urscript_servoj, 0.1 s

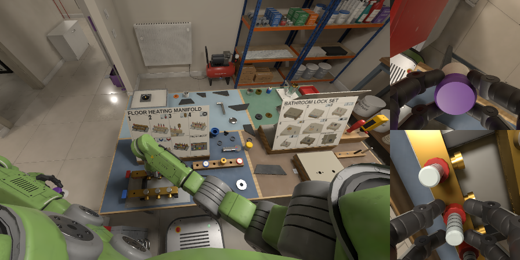R joints -49 4 50 42 140 119 27, 395 161 102, -1 0 -100, -95 32 1, 18, tips 19 -17 147, 18 17 146, -18 16 146, -18 -16 146. L joints 59 -17 81 43 127 138 -80, 300 558 201, 0 0 -100, 86 51 0, 21, tips 18 19 145, 18 -18 145, -18 -17 145, -18 18 145. Torso joints 847. Base. Head -6 54. Camera 104 -4 844, 58 -6 -81, -10 -99 0
servoj([-0.8478, 0.0671, 0.8752, 0.7412, 2.4393, 2.0803, 0.4676]) # right
rq_move(220) # right
set_thumb([0.019, -0.017, 0.147]) # right
set_index([0.018, 0.017, 0.146]) # right
set_middle([-0.018, 0.016, 0.146]) # right
set_ring([-0.018, -0.016, 0.146]) # right
servoj([1.0227, -0.2931, 1.4221, 0.7565, 2.2200, 2.4147, -1.4045]) # left
rq_move(212) # left
set_thumb([0.018, 0.019, 0.145]) # left
set_index([0.018, -0.018, 0.145]) # left
set_middle([-0.018, -0.017, 0.145]) # left
set_ring([-0.018, 0.018, 0.145]) # left
set_torso([0.847])
set_base([0.000, 0.000, 0.0000])
set_head([-0.1000, 0.9496])

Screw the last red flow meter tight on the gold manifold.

servoj([-0.8484, 0.0541, 0.9411, 0.6557, 2.4615, 2.0345, -0.0300]) # right
rq_move(218) # right
set_ring([-0.018, -0.017, 0.147]) # right
rq_move(242) # left
set_thumb([0.017, 0.003, 0.139]) # left
set_index([0.027, 0.007, 0.133]) # left
set_middle([-0.009, 0.006, 0.134]) # left
set_ring([-0.009, -0.007, 0.133]) # left
set_base([0.000, 0.000, -0.0001])
